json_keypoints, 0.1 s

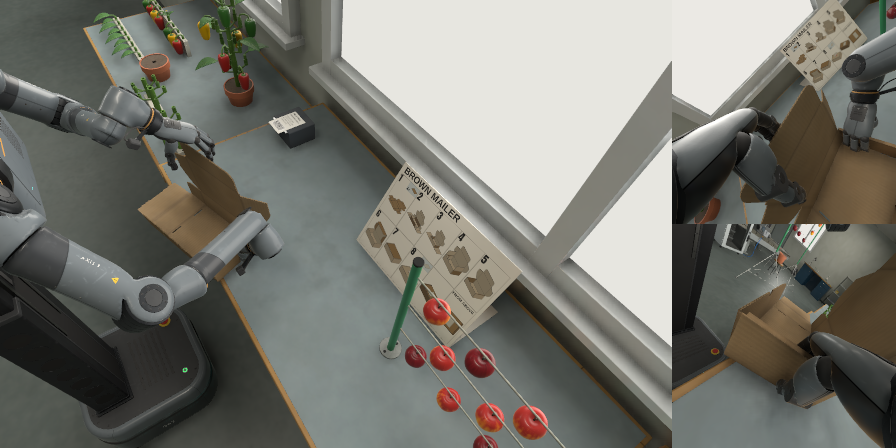R 469 -149 827, -2 10 -99, -26 96 10, 3, tips 17 44 121, 25 63 124, 6 64 123, -14 66 120. L 449 14 1096, 0 0 -100, -98 22 0, 75, tips 17 -1 124, 28 -92 125, 6 -93 124, -17 -93 121. Base. Camera 324 -862 1895, 34 50 -80, 84 -54 2
{"right": {"points": [471.5, -160.6, 946.5, 471.7, -159.8, 826.0, 465.7, -137.5, 828.3], "thumb": [16.6, 44.0, 120.5], "index": [25.0, 63.0, 123.7], "middle": [5.6, 64.3, 123.0], "ring": [-14.3, 65.6, 120.4]}, "left": {"points": [448.7, 13.7, 1216.4, 402.6, 24.4, 1096.3, 495.5, 3.9, 1096.5], "thumb": [16.7, -1.0, 123.8], "index": [27.7, -92.5, 124.9], "middle": [5.6, -93.0, 124.3], "ring": [-16.7, -92.7, 121.1]}, "base": [0.0, 0.0, 0.000]}

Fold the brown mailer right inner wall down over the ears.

{"right": {"points": [458.7, -168.4, 946.3, 459.3, -165.2, 825.9, 455.7, -145.6, 828.1], "thumb": [21.7, 68.6, 107.8], "index": [23.1, 44.2, 116.3], "middle": [5.6, 53.4, 118.1], "ring": [-14.3, 61.5, 119.2]}, "left": {"points": [452.3, 7.8, 1216.2, 406.8, 21.6, 1096.3, 497.2, -6.8, 1096.2], "thumb": [16.8, -1.1, 123.8], "index": [27.8, -92.6, 125.1], "ring": [-16.4, -93.3, 121.1]}}
